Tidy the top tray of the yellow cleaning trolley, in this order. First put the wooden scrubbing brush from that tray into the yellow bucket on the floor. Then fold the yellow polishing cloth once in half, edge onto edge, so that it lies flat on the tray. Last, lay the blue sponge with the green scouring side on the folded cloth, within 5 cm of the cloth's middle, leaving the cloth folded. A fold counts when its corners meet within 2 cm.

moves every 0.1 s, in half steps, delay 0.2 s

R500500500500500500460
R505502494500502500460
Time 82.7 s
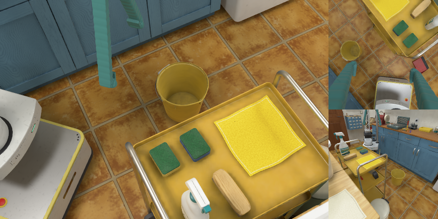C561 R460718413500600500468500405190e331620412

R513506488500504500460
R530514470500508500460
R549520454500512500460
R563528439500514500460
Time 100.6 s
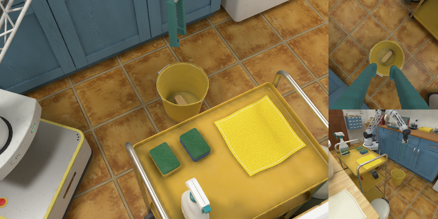C561 R500836528503600501462502408049e403663472

R525406444498476501500
R530412434498478501500
R533418429498478501500
R535426422498480499500
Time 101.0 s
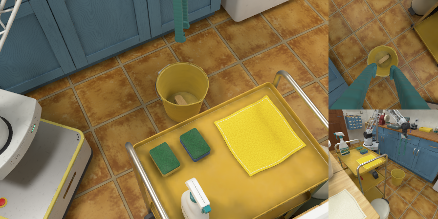C561 R505816516503600501480502402049e398655462

R538430419498482499500
R539434415498482499500
R539436415498482501500
R539434415498482499500
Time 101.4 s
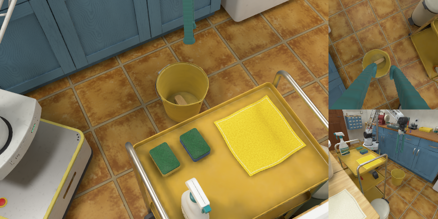C561 R513801499504600502494502400049e397651451

R541436414496484499500
R539436415496484499500
R539436415498482499500
R539436415498482499500
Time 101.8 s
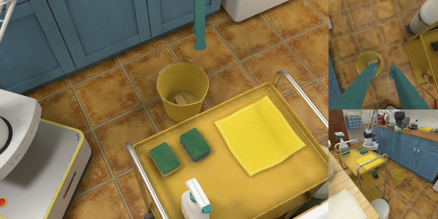C561 R522787481503600502507502400049e399650442

R540438412498484499500
R540444412498484499500
R541446410498484499500
R543452407496484499500
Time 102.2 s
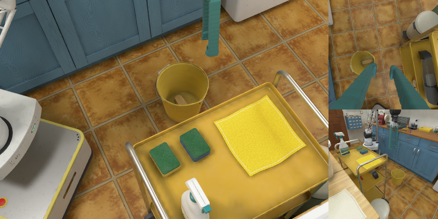C561 R530773462504600503520502402049e401650433

R543458403496486499500
R545466402498488499500
R547474400498490499500
R548480397498490499500
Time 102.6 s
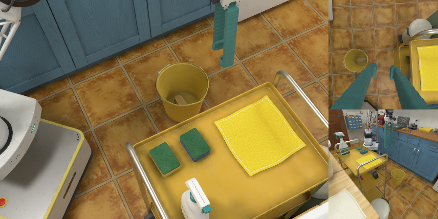C561 R539764442504600503530501405049e408654424

R548484397498492499500
R548494397498492499500
R546500398498492499500
R547504395498494499500
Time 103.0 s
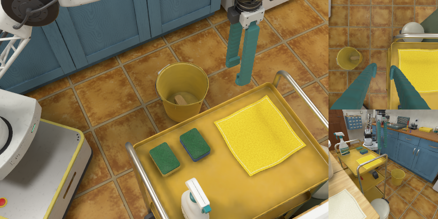C561 R550761420504600503537501407049e417661414

R547504395498496499500
R548504397498496499500
R548504397498494499500
R548504397498494499500
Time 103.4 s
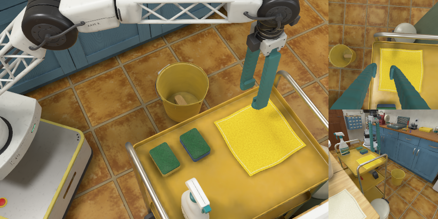C561 R560761398504600503541501409049e428672403

R548506397498494499500
R547516400497494497500
R545534407496496495500
R533556431497496497500
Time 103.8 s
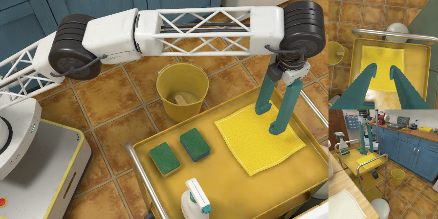C561 R570763376505600503545501411049e441689391

R522572456498498501500
R511564480
R502540493498500501500
R500514500498500501500
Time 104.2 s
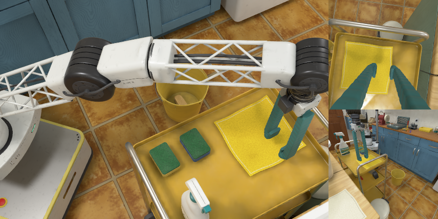C561 R575776366505600503546500411049e446697385

hold
hold
hold
R502506499
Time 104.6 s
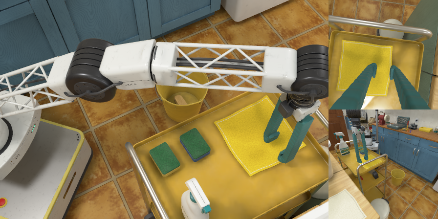C561 R575778365504600502546500411049e446697386

R502512499499500502500
R504524499499498502500
R506532498497498503500
R503530497
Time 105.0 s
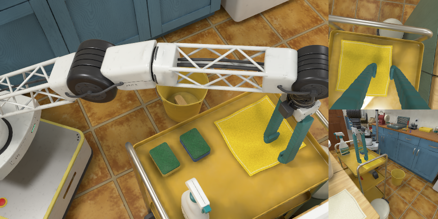C561 R576781365503600502547500412049e448700386

R502530499499500502500
R499522498
R500518500
hold
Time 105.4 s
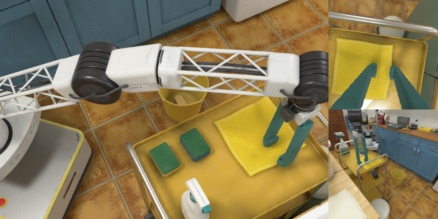C561 R576787365501600501547500412049e449702386

R500508500
hold
hold
hold
R500506500
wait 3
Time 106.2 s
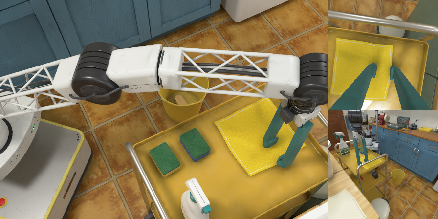C561 R576787365501600501547500412049e449702386

hold
R500504500500500500490
R500504500500500500490
R500506500500500500490
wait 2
R500506500500500500490
R500506500500500500490
R500506500500500500490
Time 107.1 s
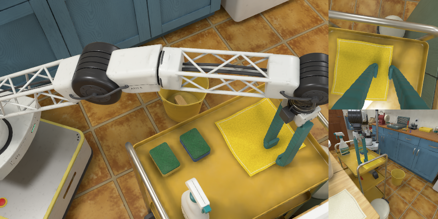C561 R576787365501600501547500412039e449702386

R500506500500500500490
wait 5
R501506498498500501490
R501506498498500501490
R500506500500500500490
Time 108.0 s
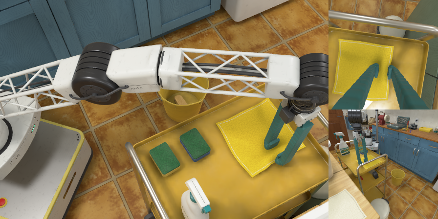C561 R576787365501600501547500412027e450702386

R500506500500500500490
R501506502500500500492
R501506502500500500494
hold
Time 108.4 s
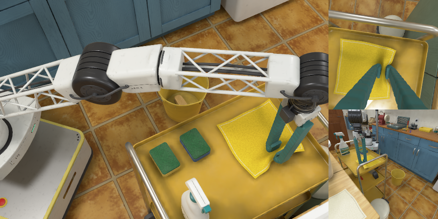C561 R576787365501600500547499412011e450702386

R500506500
hold
hold
hold
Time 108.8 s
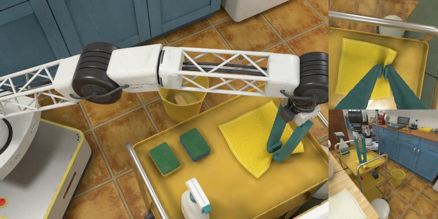C561 R576787365501600500547500412005e449702386

hold
hold
hold
hold
hold
hold
hold
hold
R500508500
hold
R500506500
hold
hold
hold
hold
hold
hold
R500504500
R500506500
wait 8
R499496502498502499500
R496488507495504497500
R492474515488506495500
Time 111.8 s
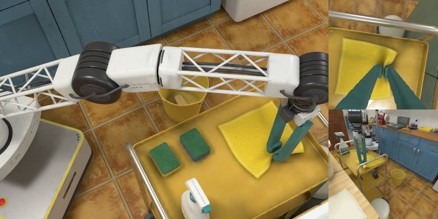C561 R576787365501600500547499412005e449701387

R490462522481506493500
R488454529474506489500
R487460531469504487500
R485464532466502483500
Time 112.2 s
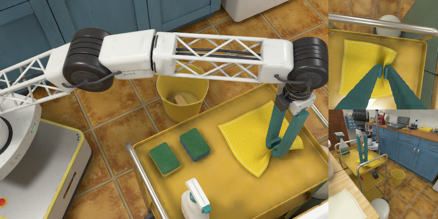C561 R574781369505599490543489410005e440687396

R485470532466500483500
R483476534466500483500
R483486534464500484500
R483494534464500484500
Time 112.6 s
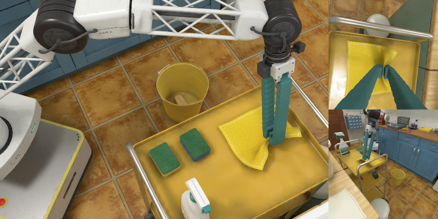C561 R571775375515593468539464415005e425668413

R483502534466500485500
R483508534466500485500
R483510534466500485500
R483514534468500485500
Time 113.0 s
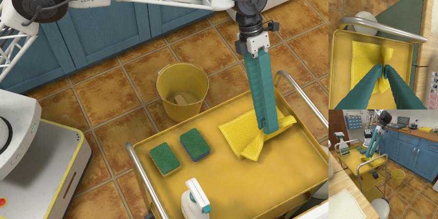C561 R568774382525580446534440428005e415661427

R485520534471502486500
R485524534474502489500
R487524531474502491500
R488518522479500492500
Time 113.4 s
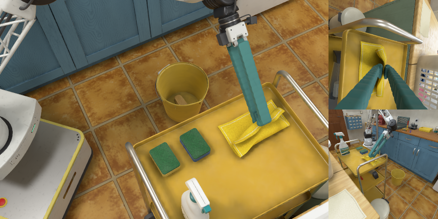C561 R564778390534562429526422443005e414661439

R492514515486500494500
R496506507
R499504502498502501500
hold
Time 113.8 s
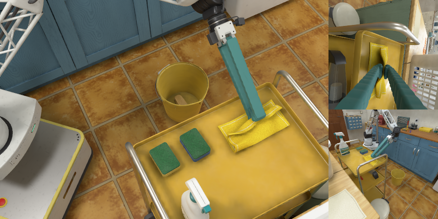C561 R562781394537551422521414454005e416664446

hold
hold
hold
hold
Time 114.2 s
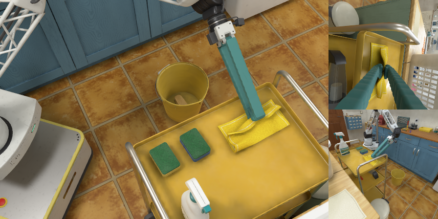C561 R562781395536550422521414454005e416665446

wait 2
R499498502500504500500
R499498504500508500500
R500500506500508500500
R500500506499508498500
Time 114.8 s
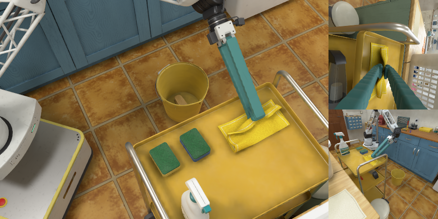C561 R562781395535551421521414454005e418666447

R499500504498506499500
hold
hold
hold
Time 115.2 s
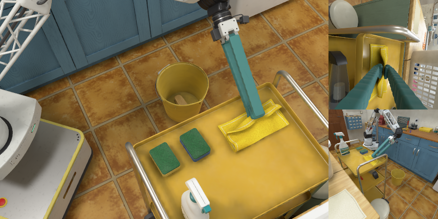C561 R562782396531550419518414453005e420669448

hold
hold
hold
hold
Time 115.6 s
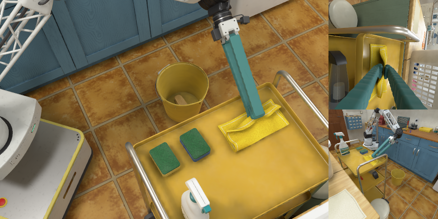C561 R562781396531550419518413453005e420669448

R500500500502500499518
hold
hold
hold
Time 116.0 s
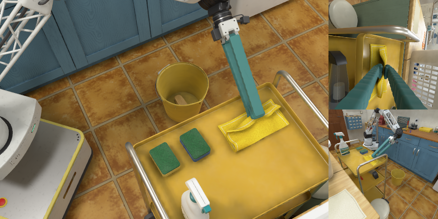C561 R562781396531550419518414453005e420669448

hold
hold
R499502502
R495498510
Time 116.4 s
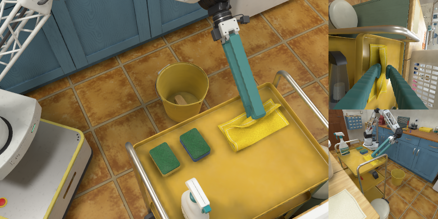C561 R562781396531550419518414453022e420669448

R491492519
R489482531
R486476536
R481470533504504499500
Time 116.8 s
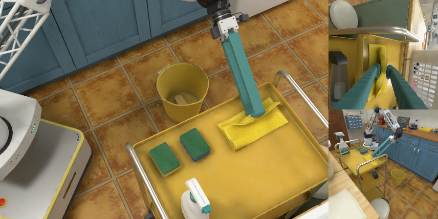C561 R561780399531550420518414453023e418668450

R477468522508510498500
R474464504515518495500
R471462486521526494500
R467460475525530492500
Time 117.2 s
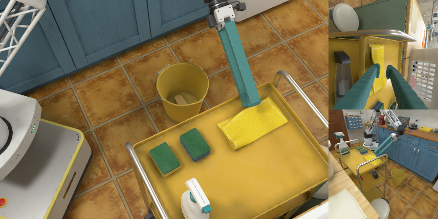C561 R557774405528553420514415449023e415665451

R467466475525530492540
R465472473525530492540
R462478472525530492540
R459482469525530492540
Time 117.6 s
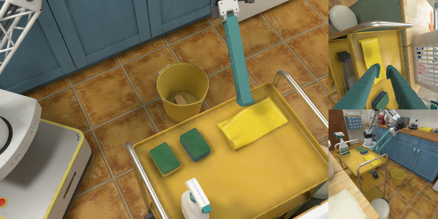C561 R550766400516566426497426433023e414662443

R456488467525530492540
R454496466525530492540
R454498466525530492540
R454498466525530492540
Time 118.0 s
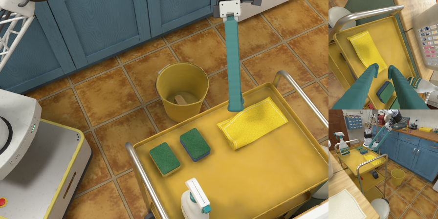C561 R541763393506577437477440424044e410657433

R454500466525530494535
R453498464525530494500
R453498464525530492500
R453498464525530492500
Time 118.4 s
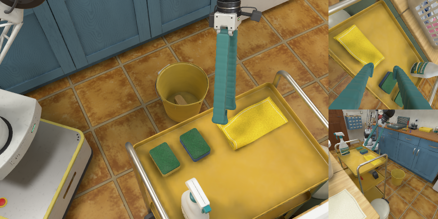C561 R531763386498587451457456421080e405652422

R454498466527530492500
R456502467527528492500
R455500468525528492500
R460508471525530492500
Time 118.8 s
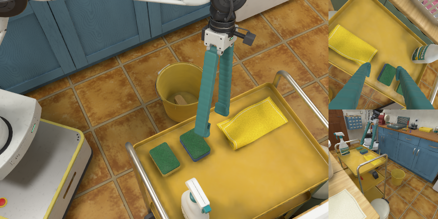C561 R522763379496595469438473426093e397646410

R462518472525530492500
R470534478525528492500
R478546484525526492500
R489544491519522494500
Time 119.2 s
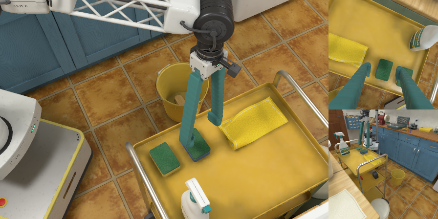C561 R513766373497599487422490438093e389641400

R495536497513514496500
R499520502
R499508498502502499500
hold
